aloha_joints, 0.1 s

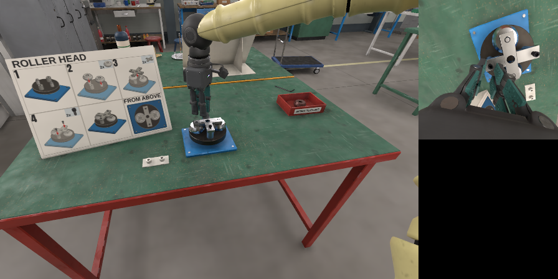R joints 135 27 52 101 -52 -73 -5, 712 -66 923, 0 0 -100, -87 49 -1, 19. Torso joints 405. Camera 135 -12 1264, 76 -11 -64, -14 -99 0
[2.362, 0.466, 0.912, 1.771, -0.913, -1.268, -0.094, 0.17, 0.405]

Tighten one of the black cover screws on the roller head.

[2.305, 0.508, 1.001, 1.786, -0.974, -1.323, -0.533, 0.17, 0.405]
